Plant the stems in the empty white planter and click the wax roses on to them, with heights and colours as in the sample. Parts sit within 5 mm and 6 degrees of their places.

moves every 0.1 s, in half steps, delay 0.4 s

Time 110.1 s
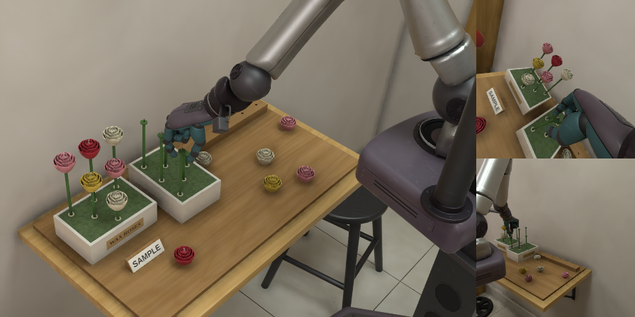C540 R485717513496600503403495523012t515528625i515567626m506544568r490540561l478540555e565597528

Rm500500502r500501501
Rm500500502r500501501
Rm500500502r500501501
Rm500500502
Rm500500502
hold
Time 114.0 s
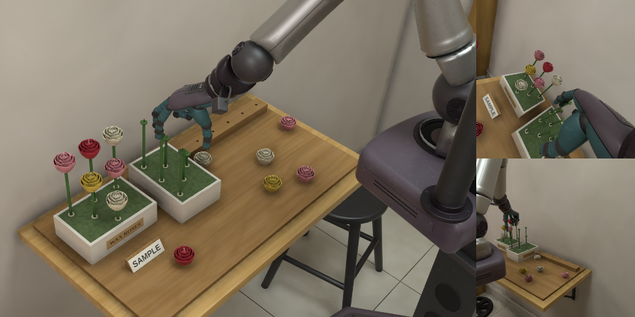C540 R485706514496600503404495528079t515501624i523594625m507597625r490540566l479539560e573591524

R513524544500550500500t500503500i500496500m500495500
R512524542498550501500t500502500i500498500m500499500
R513526540498550501500t500504500i500496500m500497500r500500498l500500498
R512526536498550501500t500501500i500499500r500500501l500500499
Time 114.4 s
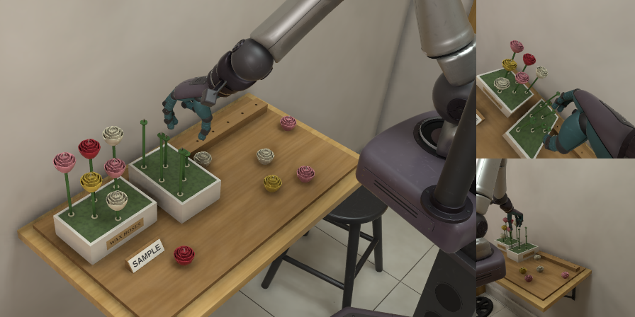C540 R487706521497600503414496551053t515513624i524581625m506582625r490540566l479539560e573591523

R512526536500550500500t500505499i500497499m500496499r500500499l500500498
R511528534500552500500t500499500i500501500m500499500r500500501l500500501
R511528534500552500500i500501500
R511528534498552501500
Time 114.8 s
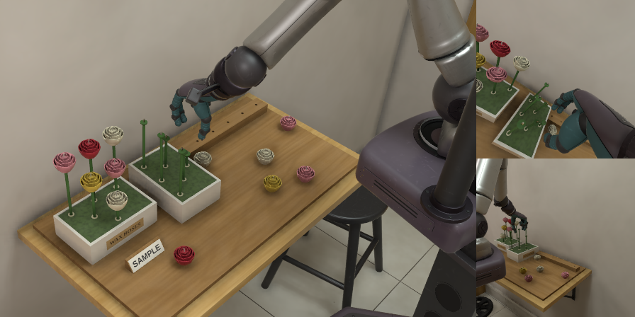C540 R489711528497600503431496572047t515516624i523577626m506579625r490540565l479539559e569593523

R511528534498550501500
R510528532498550501500e466532511
R512528532497550499500
R510528532499552498500
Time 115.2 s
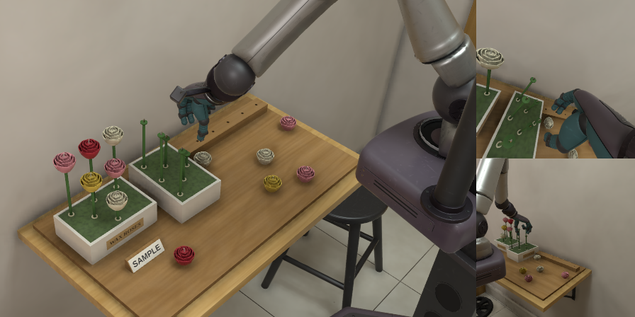C540 R490715534498600503454497589046t515517624i523578625m506577625r490540566l478539559e563597523

R510530532499550498500
R510532532500550500500
R511532534498550501500
R511532534498550501500
